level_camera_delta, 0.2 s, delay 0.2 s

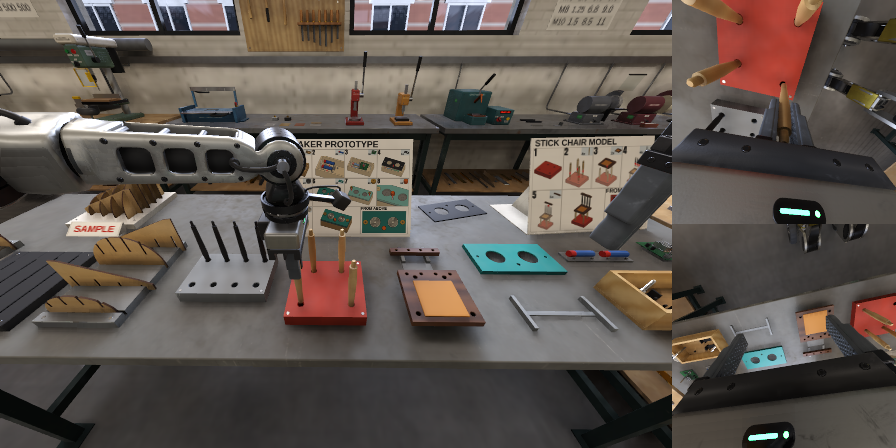R 313 125 163, 0 100 0, -100 0 0, 110. L -74 303 293, 0 100 0, 0 0 -100, 15. Base. Head 0 35. Camera 1285, 0 57 82, 100 0 0

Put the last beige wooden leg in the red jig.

L498503502500500500485 B500500500
